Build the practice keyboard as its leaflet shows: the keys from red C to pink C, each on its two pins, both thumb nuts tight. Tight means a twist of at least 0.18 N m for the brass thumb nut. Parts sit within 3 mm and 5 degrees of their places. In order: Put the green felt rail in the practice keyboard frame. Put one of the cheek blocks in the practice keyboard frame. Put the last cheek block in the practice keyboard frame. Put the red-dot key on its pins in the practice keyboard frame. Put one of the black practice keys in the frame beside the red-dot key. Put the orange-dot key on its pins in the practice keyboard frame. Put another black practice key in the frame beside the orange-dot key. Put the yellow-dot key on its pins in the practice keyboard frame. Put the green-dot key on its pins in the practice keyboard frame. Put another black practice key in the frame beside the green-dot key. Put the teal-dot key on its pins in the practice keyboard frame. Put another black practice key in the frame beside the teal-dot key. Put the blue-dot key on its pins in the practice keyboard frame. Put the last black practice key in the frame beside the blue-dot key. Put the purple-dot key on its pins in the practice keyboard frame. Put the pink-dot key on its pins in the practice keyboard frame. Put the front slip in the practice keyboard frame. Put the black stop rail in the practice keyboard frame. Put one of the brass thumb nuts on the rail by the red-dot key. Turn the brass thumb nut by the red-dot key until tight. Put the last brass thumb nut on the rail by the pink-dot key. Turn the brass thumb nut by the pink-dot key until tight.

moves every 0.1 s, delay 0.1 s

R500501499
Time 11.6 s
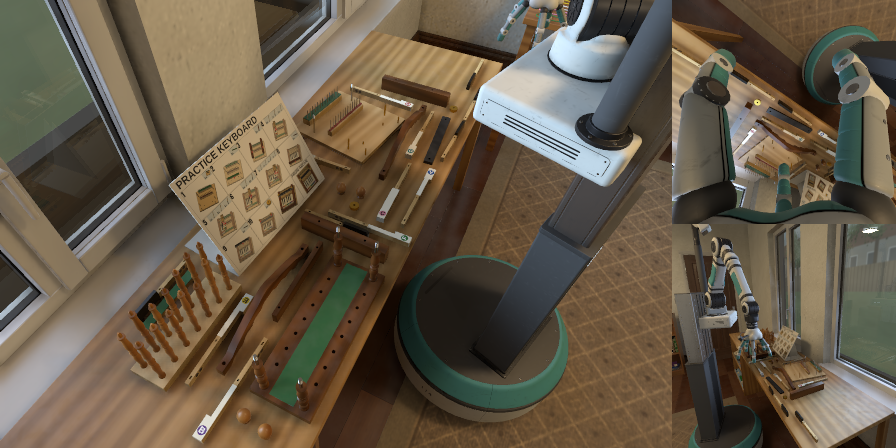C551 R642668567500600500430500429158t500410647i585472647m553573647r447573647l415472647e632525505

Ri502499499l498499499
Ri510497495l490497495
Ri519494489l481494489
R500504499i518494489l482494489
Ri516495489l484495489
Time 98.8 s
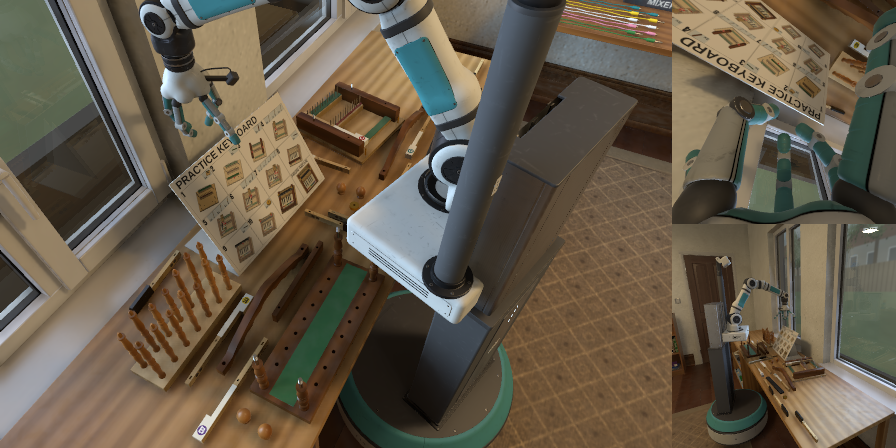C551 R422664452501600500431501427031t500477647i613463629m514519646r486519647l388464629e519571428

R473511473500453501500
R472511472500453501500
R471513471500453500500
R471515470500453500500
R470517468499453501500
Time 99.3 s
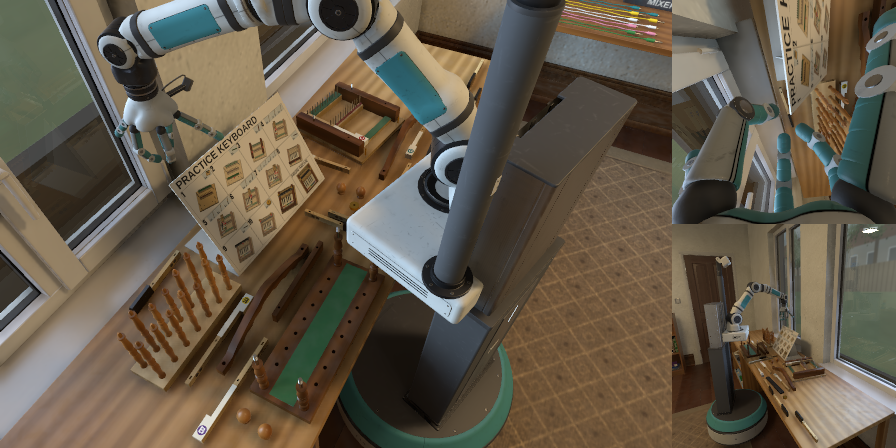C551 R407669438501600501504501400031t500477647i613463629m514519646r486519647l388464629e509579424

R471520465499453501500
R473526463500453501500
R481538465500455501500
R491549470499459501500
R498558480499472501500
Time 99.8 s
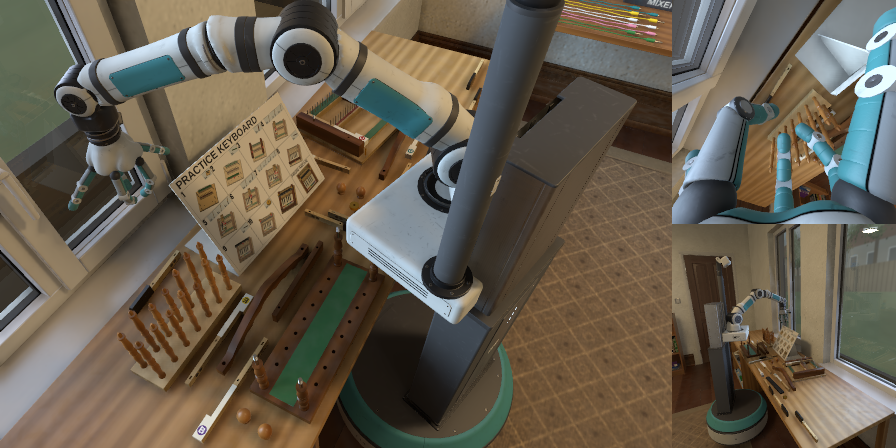C551 R390686418501600501584500445031t500477647i613463629m514519646r486519647l388464629e493596417

R501562489500486501500
R503565496500495501500
R503563498
R504556500
R504547500
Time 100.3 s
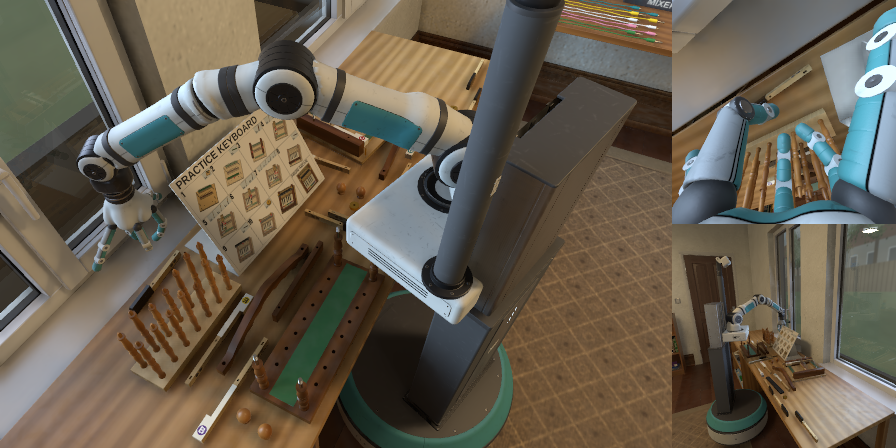C551 R390719413501600501593500464031t500477647i613463629m514519646r486519647l388464629e485611415

R504534500
R503523500
R502512500
hold
hold
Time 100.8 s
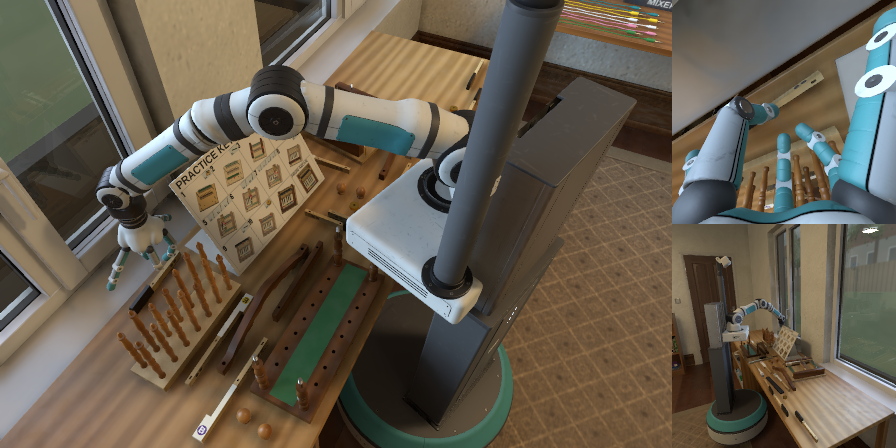C551 R390733413500600501593500463031t500477647i613463629m514519646r486519647l388464629e482618415

hold
R502507499
R502516499500499500500
R502523498
R501523499
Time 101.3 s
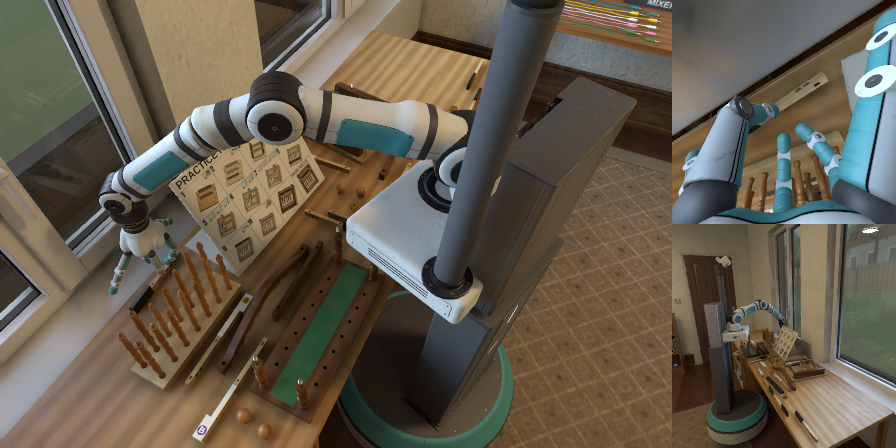C551 R389739412500600501593500464031t500477647i613463629m514519646r486519647l388464629e481622415

R503522499
R503519500t500502500m499499500r501499500
R503514500t500505500m498496500r503496500
R503509500
R502504500t500505500m497496500r503496500
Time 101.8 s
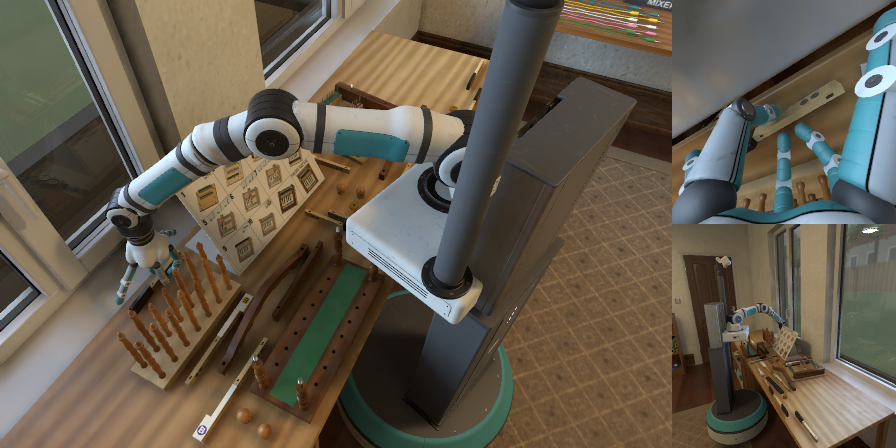C551 R389748412500600501593500464026t500480647i613463629m513517647r488517647l388464629e479629414

R503502500t500505500m497496500r503496500
Rt500505500m497496500r503496500
Rt500505500m497496500r503495500
Rt500505500m497496500r503495500
Rt500505500m497496500r503495500
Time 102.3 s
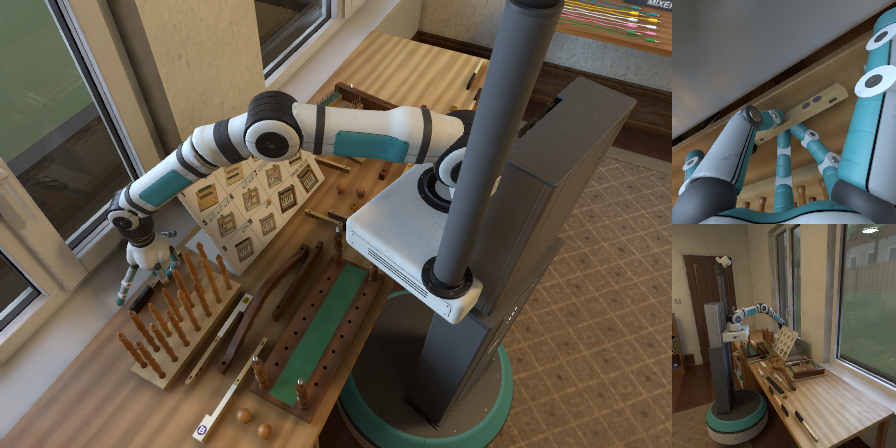C551 R389749412500600501593500464011t500487647i613463629m509512647r492511647l388464629e479630414

Rt500500499r501499499
Rt500511493i497501503m495492494r506491493l502501502
Rt500521485i494502505m489485488r512484487l505502504
R502498500t500529479i494502505m486480482r515479482l506502505
R503489500t500527480i494502505m487481484l506502505
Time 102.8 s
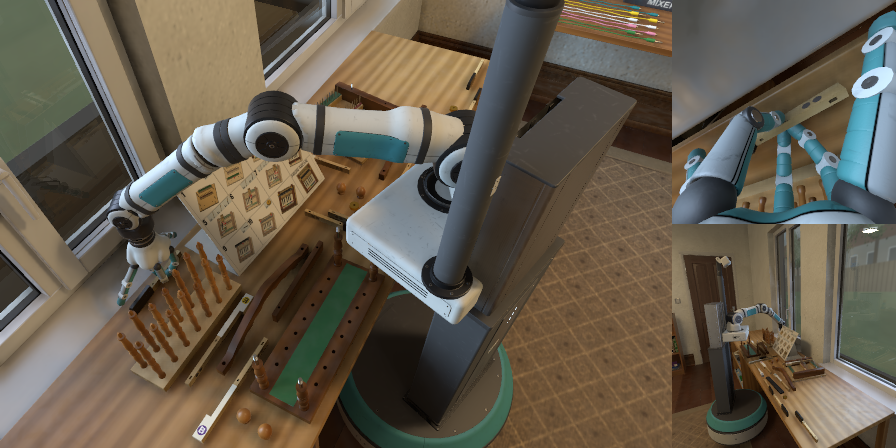C551 R389749412500600501593500464007t500489646i609464632m506510646r494509646l391465632e479630414

R503478500i494502505r513480483l506502505
R502465500i494502505l506502504
R502454500i494502504l506502504
R502443500i494502504l506502504
R502437500i494502504r512479484l507502504
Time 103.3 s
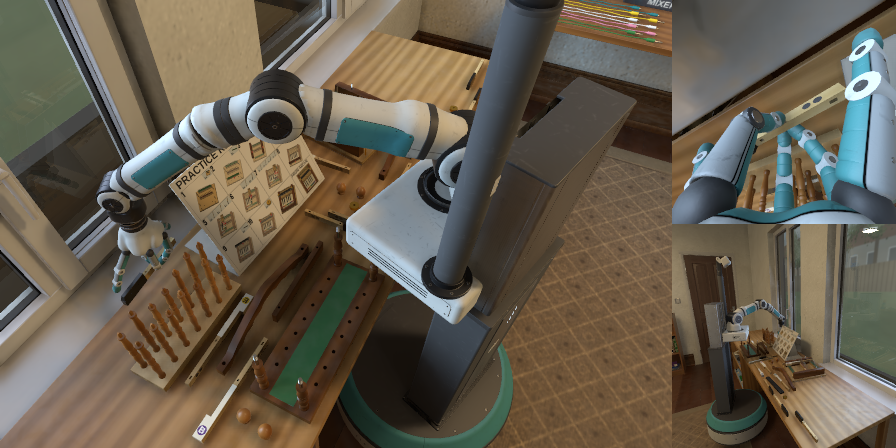C551 R389729412500600501593501464006t500489646i600468639m506510646r494509646l400468639e483615414

R501434500i493502504l507502504
R501434500m488480484l506502504
R502434500
R504433502500502499500i496501502l505502503
R510435507500511499500
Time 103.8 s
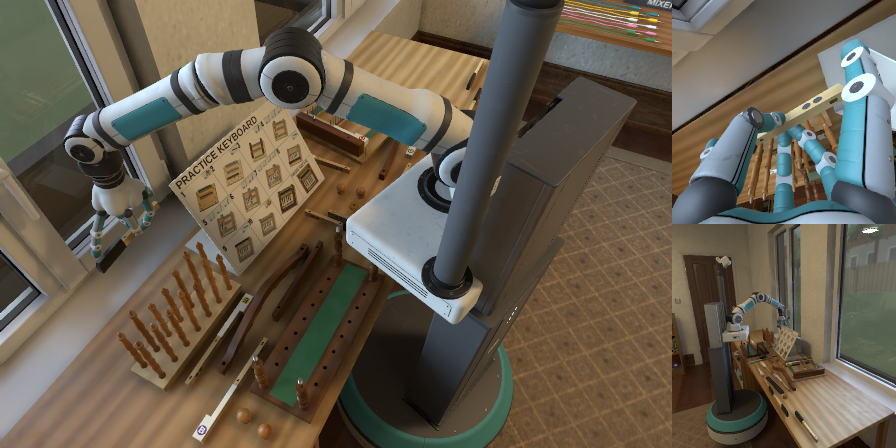C551 R389693412500600501593500463006t500489646i593470643m506510646r494509646l408470644e491598415

R519440515500520500500
R531454526500527500500i498501501
R541469536500531500500
R547485542500535500500
R550495545500537500500
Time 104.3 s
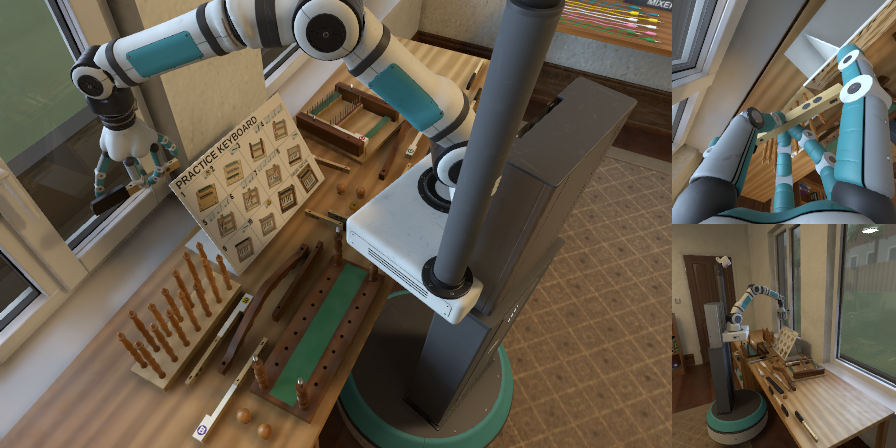C551 R406671427499600501563501422006t500489646i590471645m506510646r494509646l411471645e509578421

R551501545500540499500
R551501545500542499500
R550501545500545500500
R550501545500546500500
R550501545500547499500m489480484r511478484
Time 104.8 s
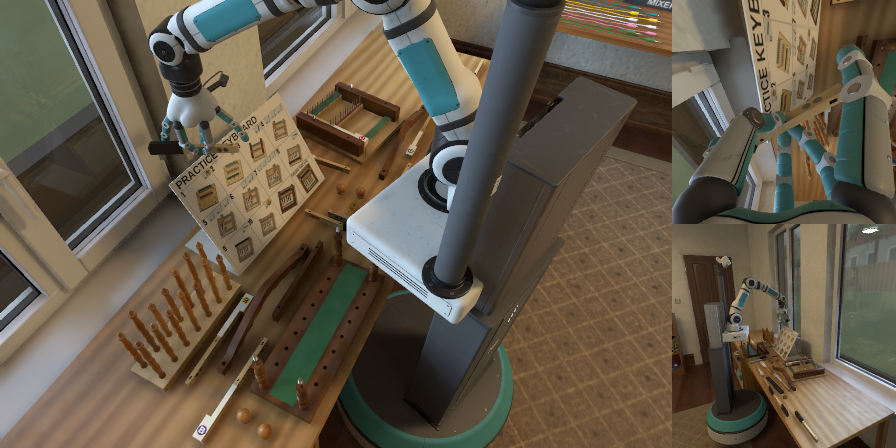C551 R432672451499600500487500401006t500489646i590471645m506510646r494509646l411471645e527567427

R548500546500548499500
R547500546500548499500
R546500546500548499500
R544500546501548499500
R543500546501548499500
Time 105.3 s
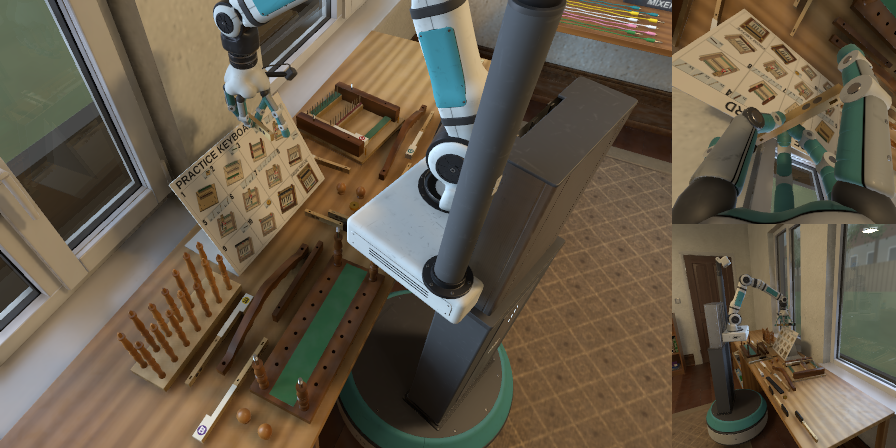C551 R455672473500600499419500442006t500489646i590471645m506509646r494509646l411471645e538563431

R543499547500548500500
R542499548500549500500
R540499549500549499500m490479484r510478483
R538500550500548499500
R536504552501548499500
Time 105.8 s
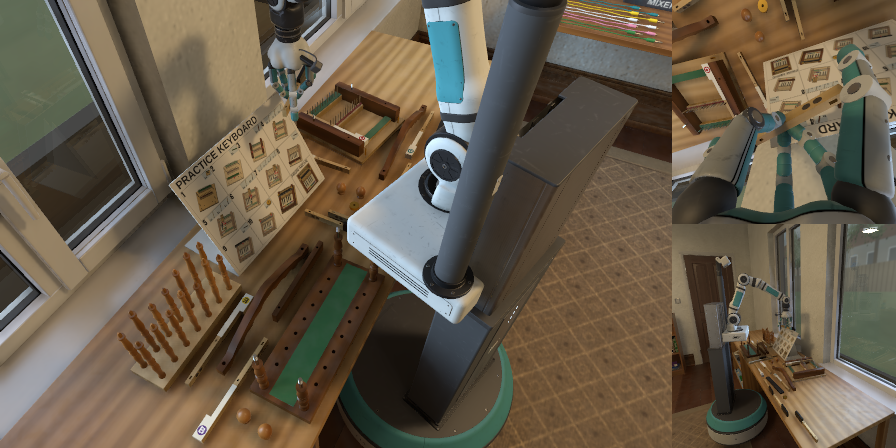C551 R478671502500600499407500537006t500489646i590471645m506509646r494509646l411471645e546562438

R534510554501548500500
R530518554501547500500
R525527553500546500500
R518537551500545500500
R512545548501543500500
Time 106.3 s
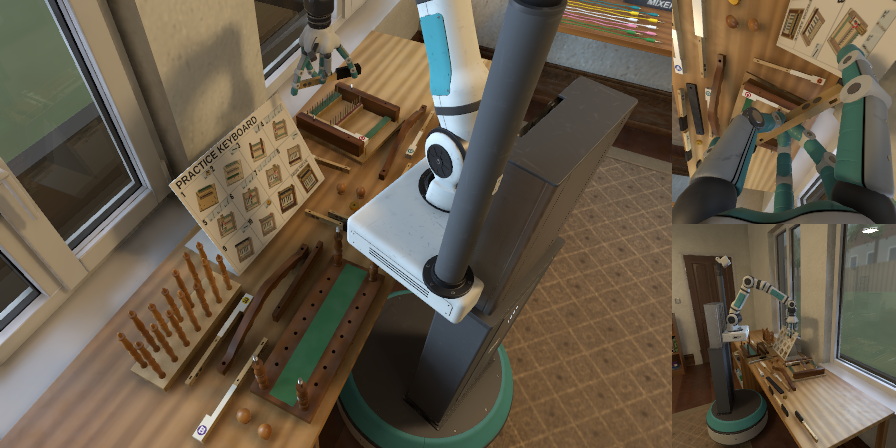C551 R492680528499600499462501592006t500489646i590471645m506509646r494509646l411471645e544567451

R506551542501541499500
R501554538501539500500
R498556535501535500500i499500500m491479484r509478484
R498556533501531500500
R498552529501525500500
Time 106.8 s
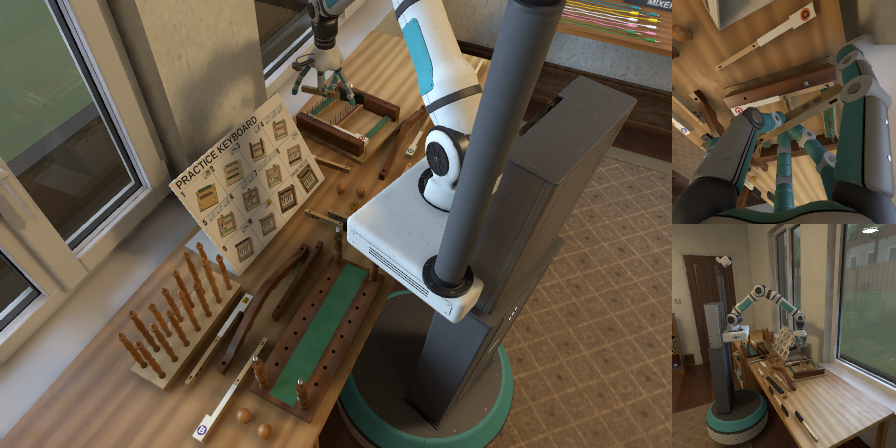C551 R493711552500600499539501592006t500489646i589471645m506509645r494509646l411471645e535590478

R499544523501520501500
R500534514501513501500
R500524507501507500500
R499513502501503500500
hold
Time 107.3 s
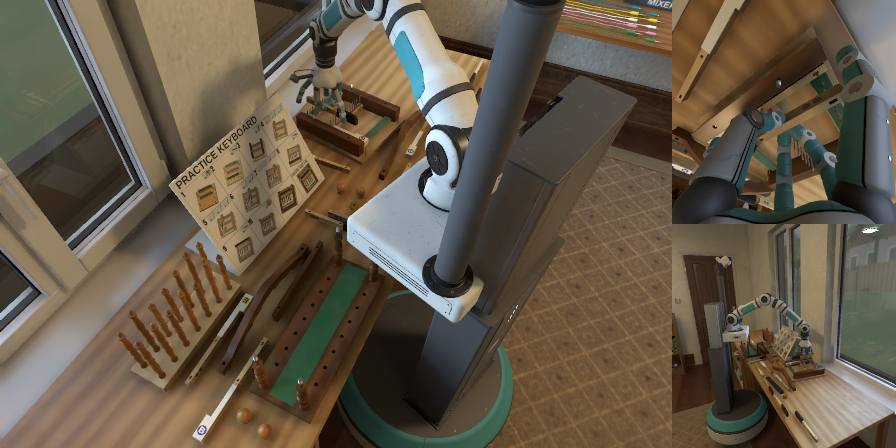C551 R493727559500600500559500581006t500489646i589471645m506509645r494509646l411471645e532604486

hold
hold
R500504500499499500500
R499507500497499499500
Rm492479485r508477484
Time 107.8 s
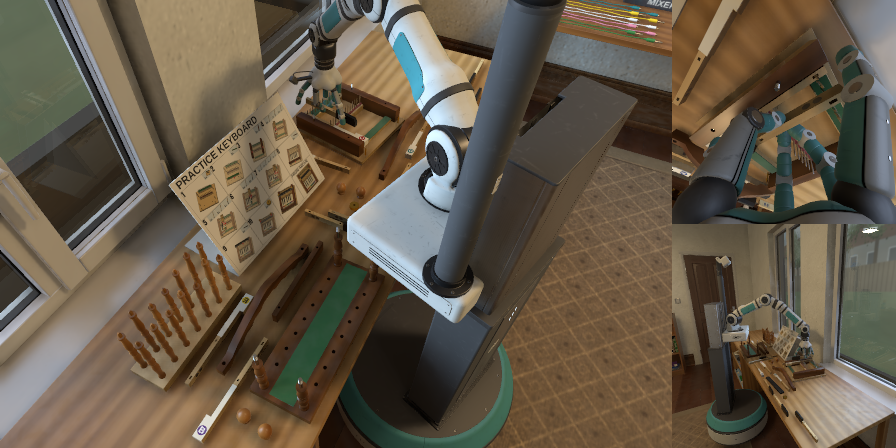C551 R492728559501600498558501582006t500489646i589471645m506509645r494509646l411471645e532605487

R501502500
hold
hold
hold
R501501500
R501503500499499499500
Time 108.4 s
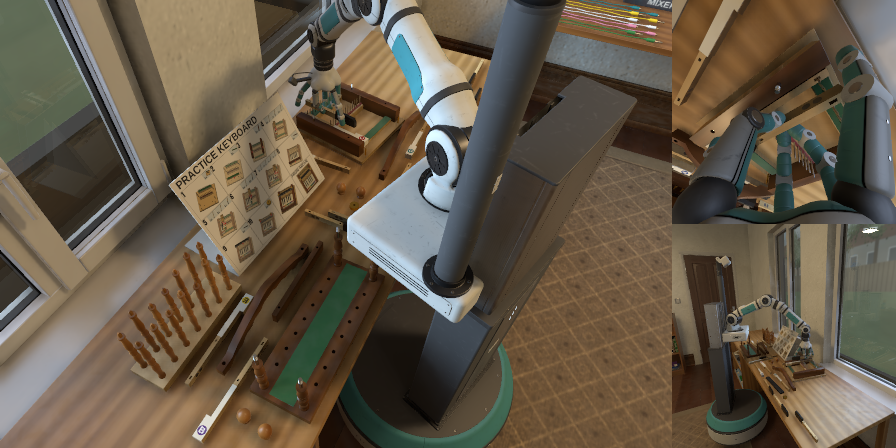C551 R492729559501600497558502582006t500489646i589471645m506509645r494509646l411471645e532606487

R501504500
R501505500
R501506500
R501506500
R501506500
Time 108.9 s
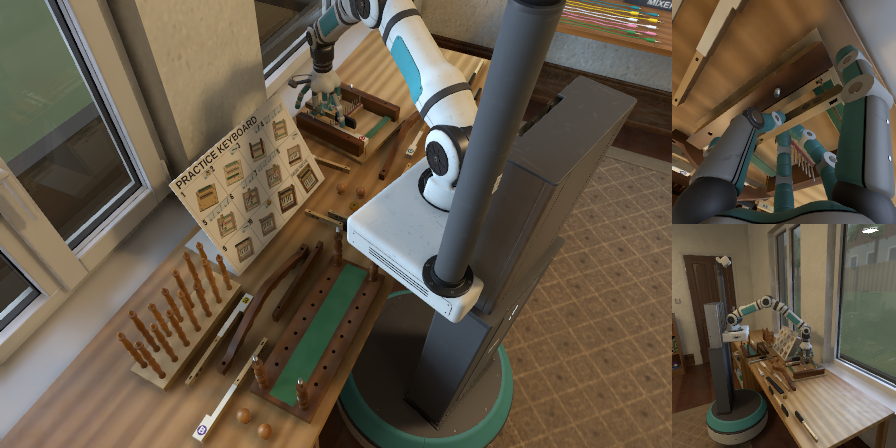C551 R492731559502600497557502582006t500489646i589471645m506509645r494509646l411471645e531608488

R502506500
R502505500t500527480m493479486r507477485
R502505500
R501505499
R501506499
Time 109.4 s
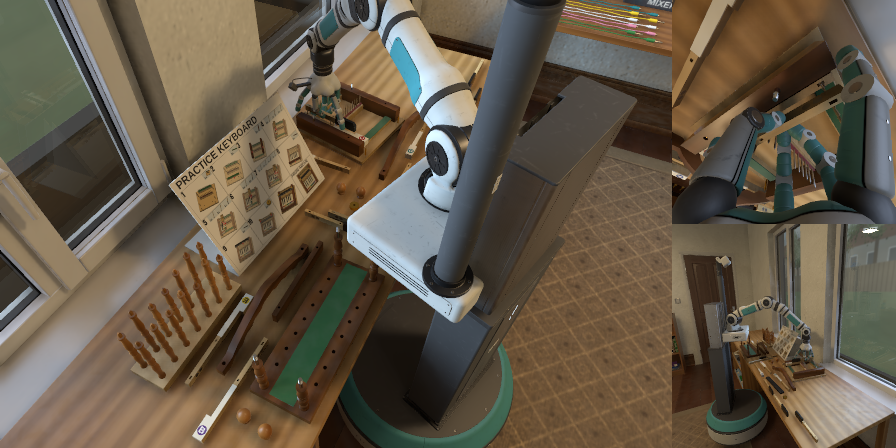C551 R492734559502600497557502582006t500489646i589471645m506509646r494509646l411471645e531610489

R501506500
hold
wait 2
Rt500521486m495483490r505482489
Rt500508496m498494497r502494497
Rt500499500m500501500r500501500
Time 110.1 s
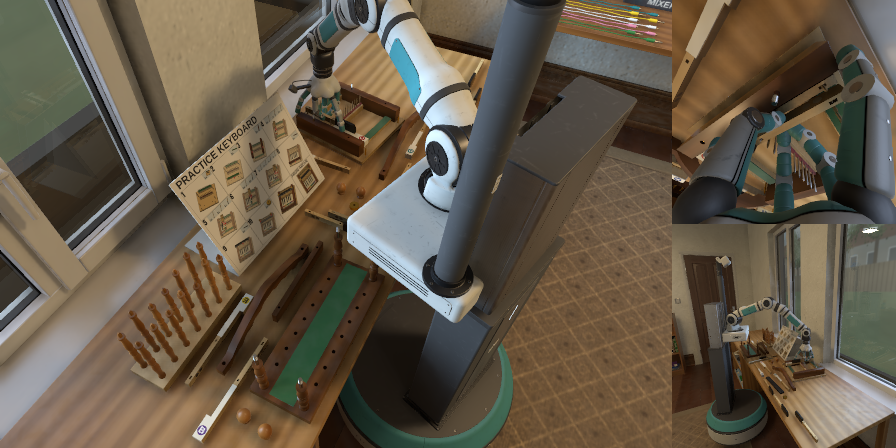C551 R492735559502600497557502582007t500489646i589471645m506509646r494509646l411471645e530611489

hold
Rt500499499m501500499r499500499
Rm501500499r499500499
Rt500498499m501501499r498501499
Rm501501500
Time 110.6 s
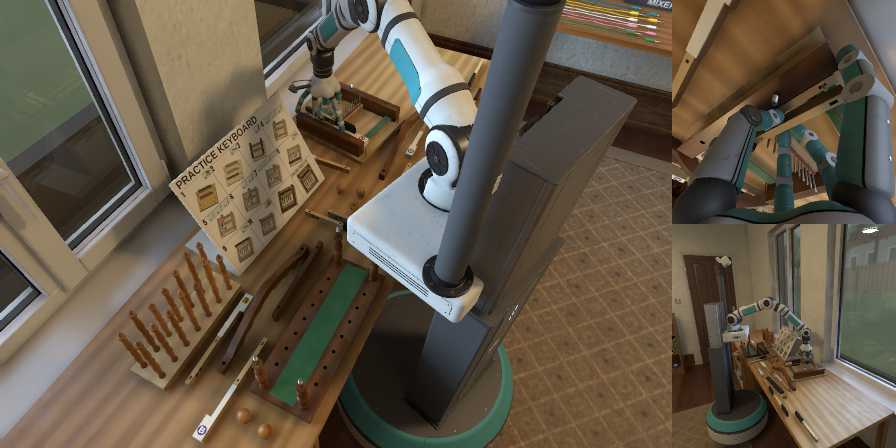C551 R492735559502600497557502582012t500486646i589471645m508512646r492511646l411471645e530611489

Rm501501500
hold
Rm500499500
Rm500499500
R502499500t500498500i503499499m501502500r499503500l497499499
R502491499t500494501i512496493m504506501r496506501l487496493
R503483496t500492501i513496492m505507501r496506501l485495491
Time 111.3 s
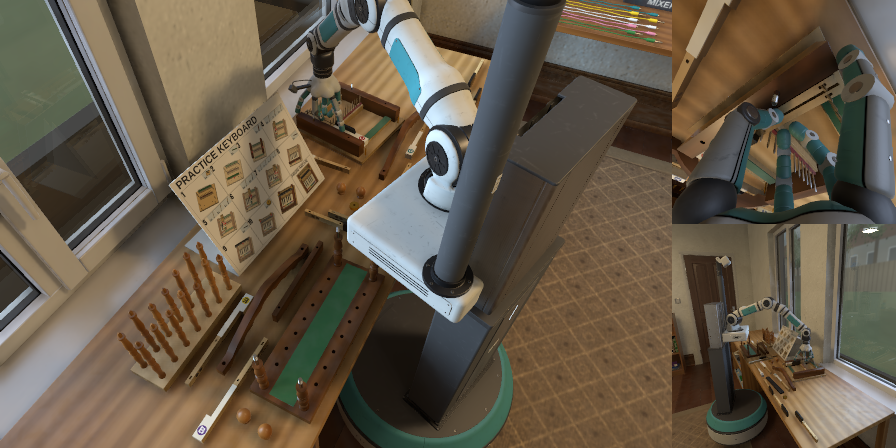C551 R492734559502600497557502582015t500484646i591470644m509512646r491513646l409471645e531610489

R506481482500499500500i513496492r496505501l488496492
R509484466500497500500i511497492l491497493
R512488452501495501500i509497493l491497492
R514491444501493501500i508498494l492497493
R515495441501492501500i505498496
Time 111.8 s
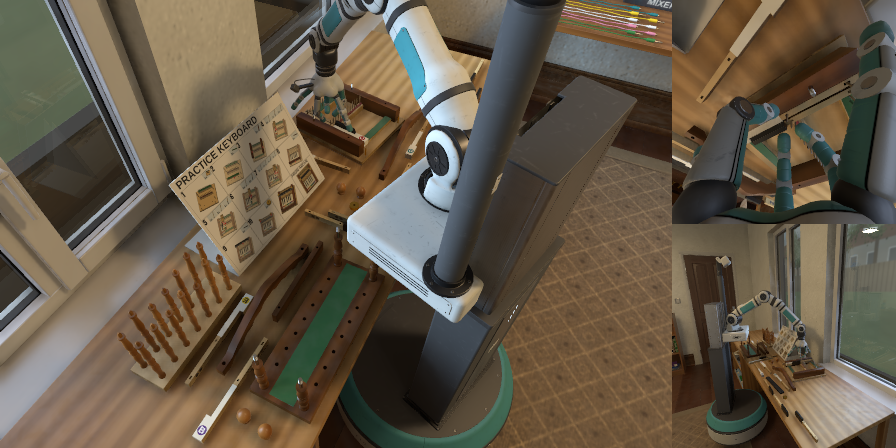C551 R495726546501600498554501584030t500477647i607465634m513519647r486519647l393466634e533595481

R515500443501493501500
R513508451500495501500
R510515462500496501500
R507519477
R504518489
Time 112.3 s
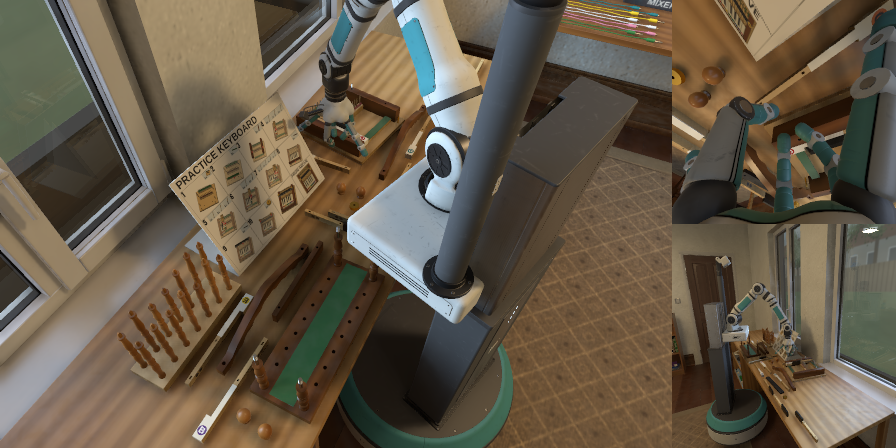C551 R501728518500600501544500590030t500477647i613463629m513519647r486519647l387463629e535582469

R503511496
R502504499
hold
hold
R501509500
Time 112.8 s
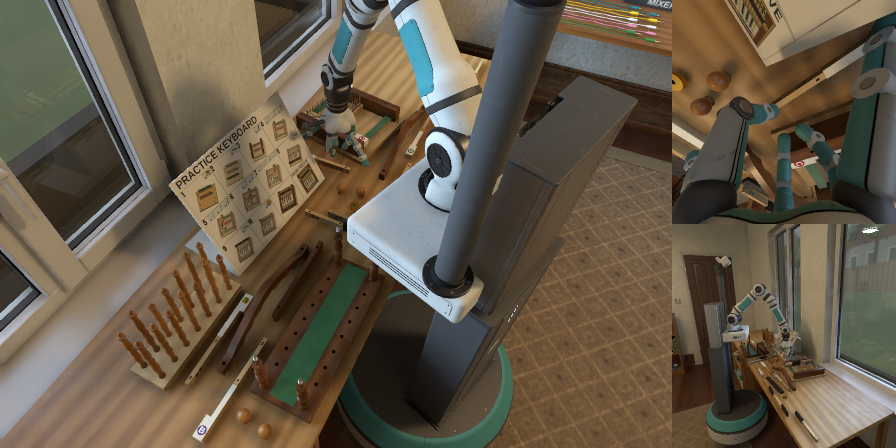C551 R502733515500600500543500590030t500477647i612463629m513519647r486519647l387463629e534583470

R501518499
R501524499
R502525499
R502524499
R502520500t500502500m499498500r501498500
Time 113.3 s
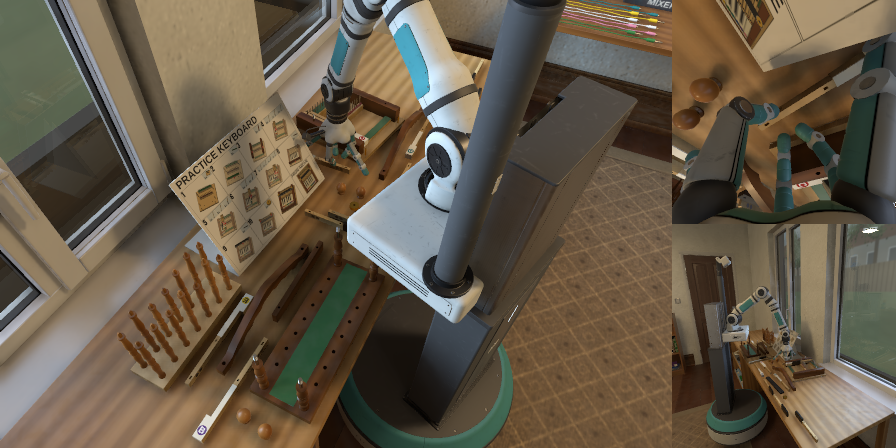C551 R502744515500600500543500590030t500477647i612463629m513519647r486519647l387463629e530591476

R502515500t500505500m497496500r503496500
R502510500m497496500r503496500
R501505500t500505500m497496500r504495500
R501502500t500505500m497495500r504495500
R501501500t500505500m497495500r504495500
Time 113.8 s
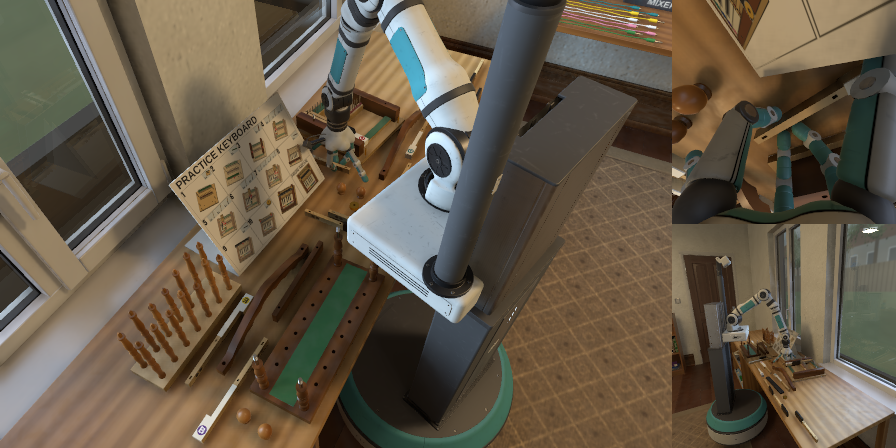C551 R502749515500600500543500590018t500483647i612463629m510514647r490514647l387463629e529594478

Rt500505500m497495500r504495500
Rt500505500m496495499r504495499
Rt500502500m496495499r504494499
Rt500510494i499501501m494492494r506491494l502501502
Rt500520486i496501503m489485488r511484487l505502505
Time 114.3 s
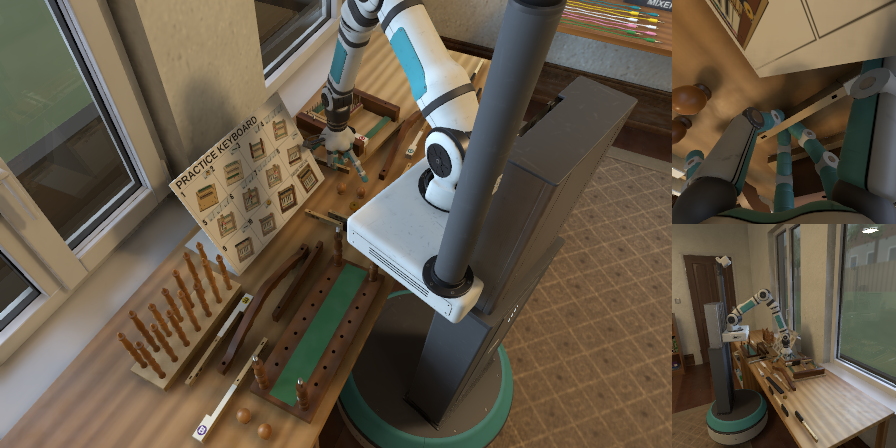C551 R502749515500600500543500590008t500487647i612463630m507510648r493509648l387464629e529594478

Rt500528478i494502506m485480481r515479480l506502505
R502499500i494502505m486481483r514480482l506502505
R502491500t500527480i494502505m486480483r514479482l506502505
R502481501t500526481i494502505l506502505
R505470504500497500500i494502504l506502505
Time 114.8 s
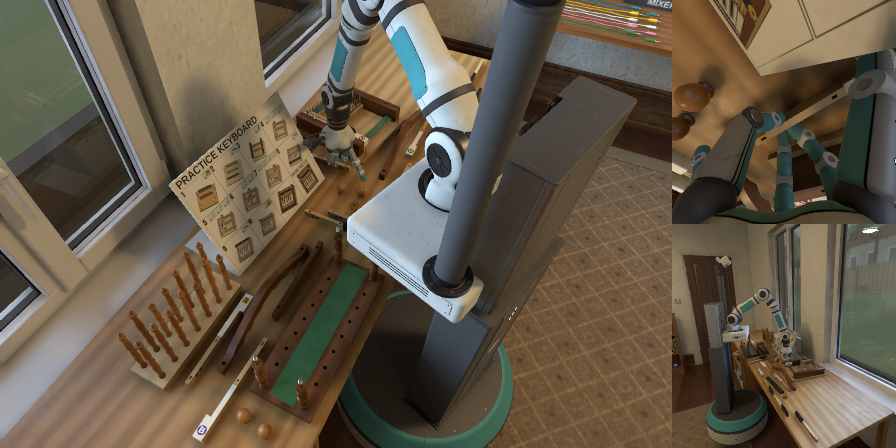C551 R502745515500600500543500590005t500489646i604466637m506509646r494509646l396466637e530591476

R511463509500492501500i494502504l506502504
R523461520500482501500i495502503m487479483l503501502
R534464529499472500500i494502504
R537473534499465500500i494502503l502500501
R537481535500462501500
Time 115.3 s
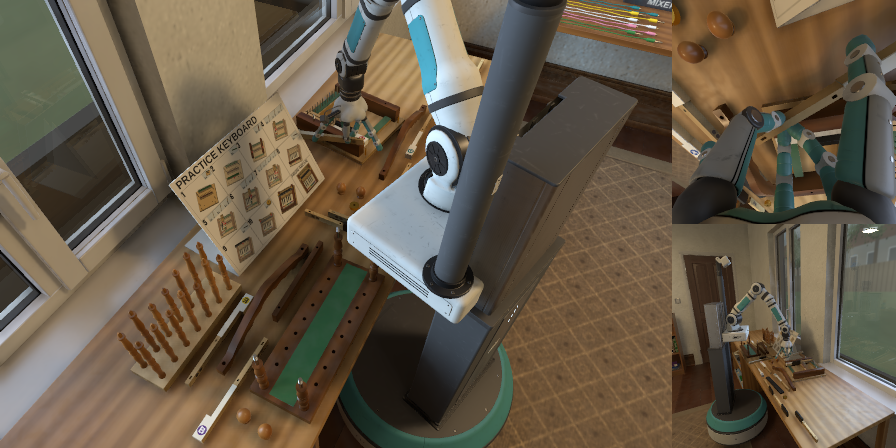C551 R515726526499600500505500600005t500489646i595469643m506509646r494509646l401468641e543581472

R536485535500460501500
R534487533500459500500i496501502l503501501
R529486533500457500500
R524483536500455501500l503501502
R512480537500454501500l505502502
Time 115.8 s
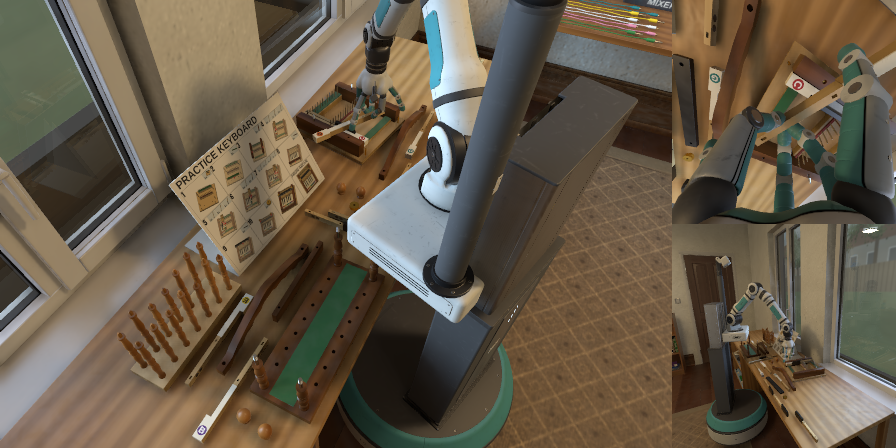C551 R530718543498600498440500580005t500489646i590471645m506509646r494509646l406469642e551582476

R495479535499454500500
R478480530499454500500l502501501
R466482523500453500500r513478483l502501501
R459484516500453500500
R455486511500454500500
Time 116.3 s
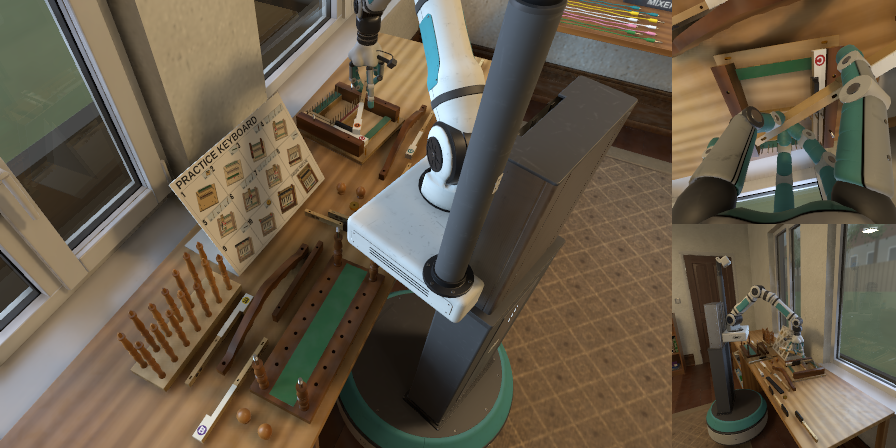C551 R521707559500600496400500505005t500489646i589471645m506509646r494509646l410471645e549587481

R450489510499455500500
R445494510499455500500
R448509510499459500500m488479483r513478482
R457529508500465501500
R471543505500475501500
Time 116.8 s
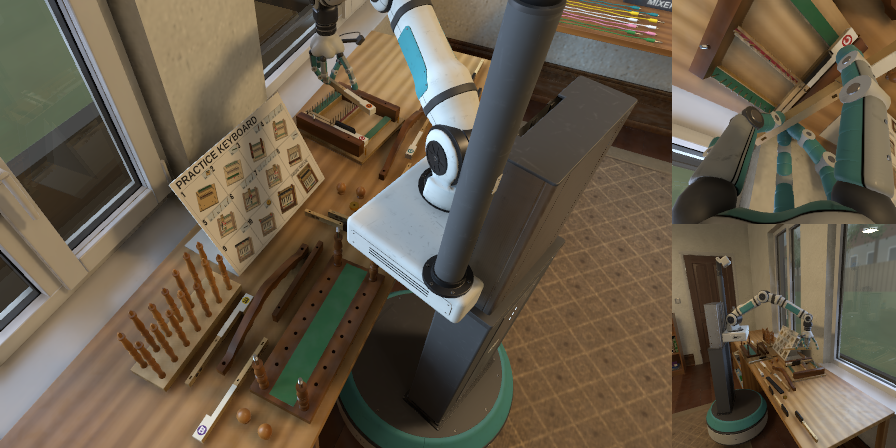C551 R491708565505600496432500427005t500489646i589471645m506509646r494509646l411471645e533602485

R487546503500486501500
R498540501
R502530500501499500500
R502518500501500500500
R501508500
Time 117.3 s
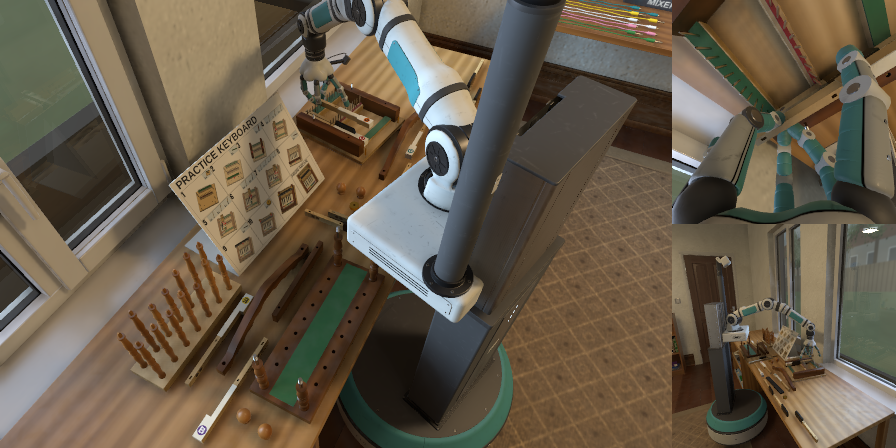C551 R487726566505600497442500419005t500489646i589471645m506509646r494509646l411471645e529613489

hold
R502500500
hold
R502502500
R503506500m489478483r512477482
R503506500501500501500
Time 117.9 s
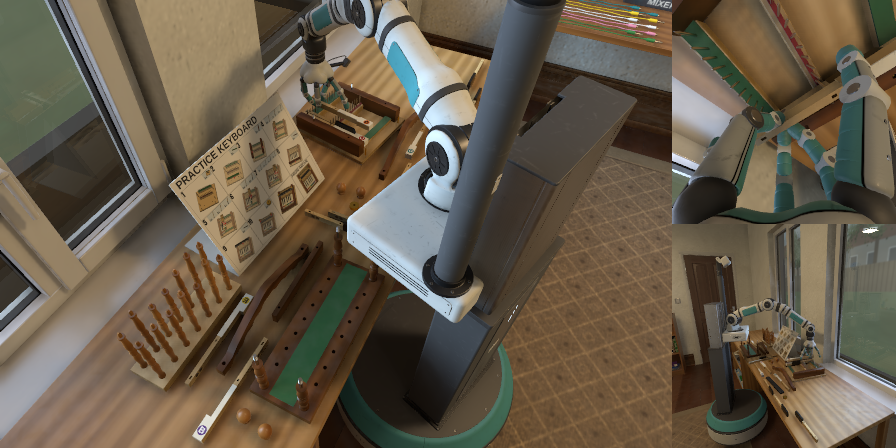C551 R487728566505600497442500419005t500489646i589471645m506509646r494509646l411471645e529614490

hold
R502501500
R502501500
hold
hold
hold
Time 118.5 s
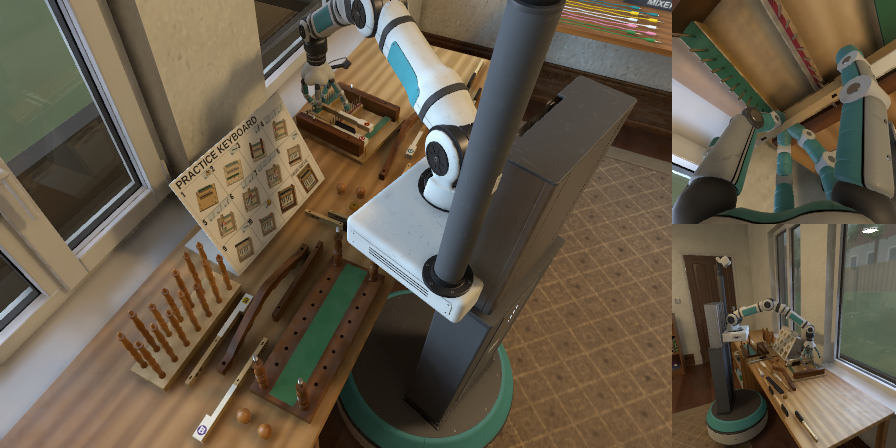C551 R488728566504600498442501419005t500489646i589471645m506509646r494509646l411471645e529614490

R501501499499500500500
R501502499499500499500
R501504499499500499500
R501505499
R501506499
R501505500
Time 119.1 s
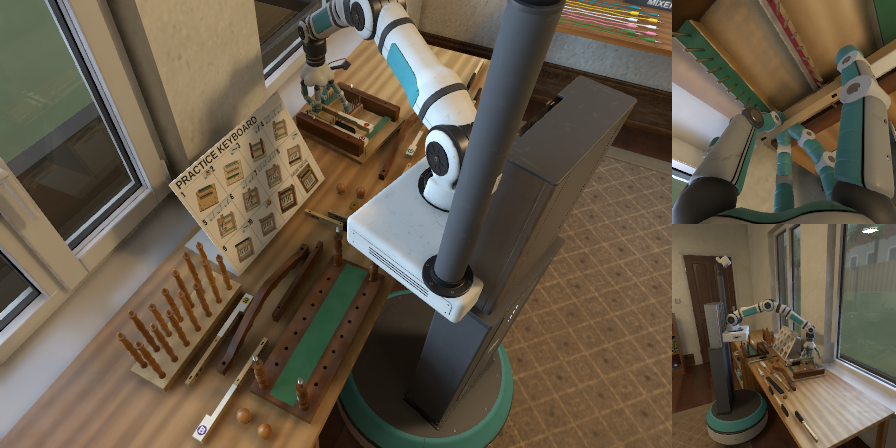C551 R487730566505600497442500419005t500489646i589471645m506509646r494509646l411471645e529616490

R501505500
R502505500
R502505499
R501505499m490478484r511477482
R501506500
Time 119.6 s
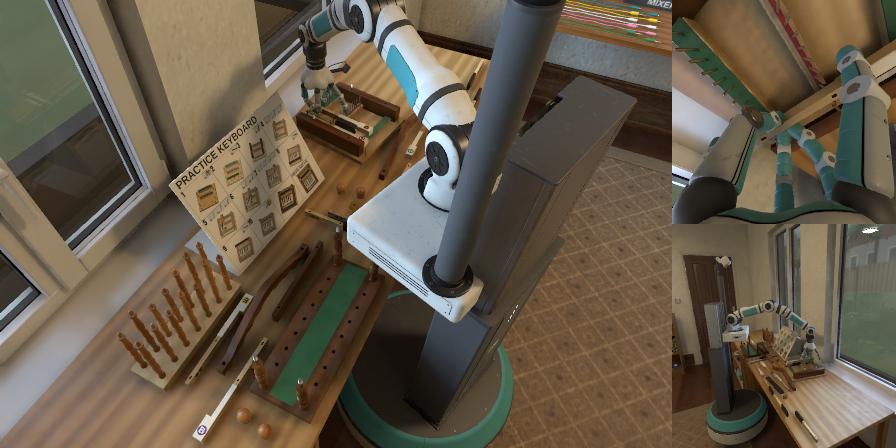C551 R487733566505600497442500419005t500489646i589471645m506509646r494509646l411471645e528617491

R501506500
R501506500
R501505500
R502504499
hold
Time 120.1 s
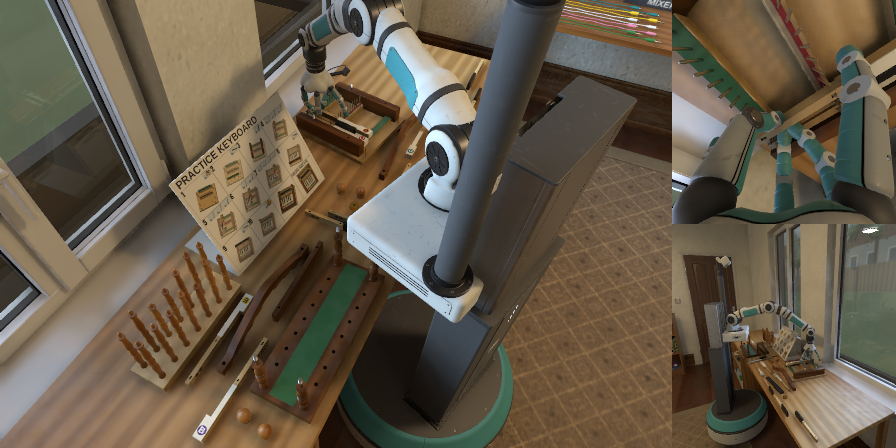C551 R487735566505600497442500419005t500489646i589471645m506508646r495508646l411471645e528619491

hold
R501500500500500500500
Rt500527480r510477483
hold
hold
